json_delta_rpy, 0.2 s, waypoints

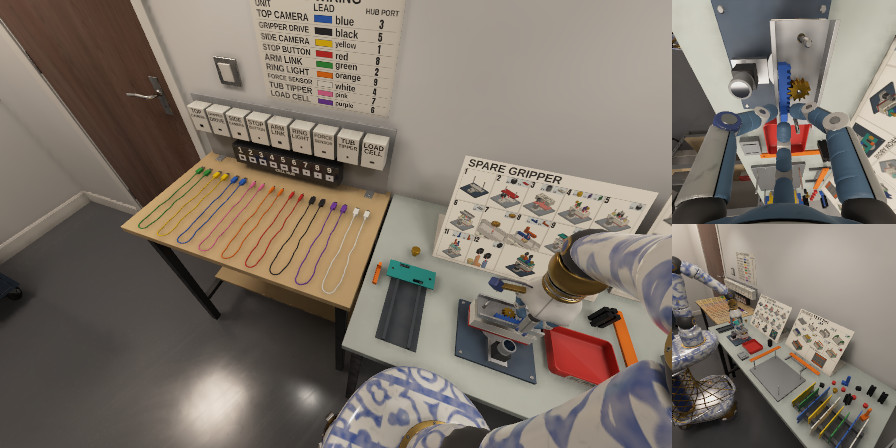R 365 -130 914, 7 -14 -99, 85 -52 13, 16, tips 0 -17 147, 15 8 148, -13 7 147. Base. Camera 14 177 1477, 63 22 -75, 33 -94 0

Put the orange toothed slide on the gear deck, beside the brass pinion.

{"arm": {"position": {"x": 0.1, "y": 0.0, "z": 0.2}, "rotation": {"roll": -0.2, "pitch": 0.4, "yaw": 0.0}, "grip": 0.14, "thumb": {"thumb_x": 0.0, "thumb_y": -0.3, "thumb_z": 0.1}, "index": {"index_x": 0.3, "index_y": 1.2, "index_z": -1.0}, "middle": {"middle_x": -2.5, "middle_y": 1.7, "middle_z": 0.0}}, "base": {"forward": 0.1, "left": 0.4, "turn_left": 0.0}}
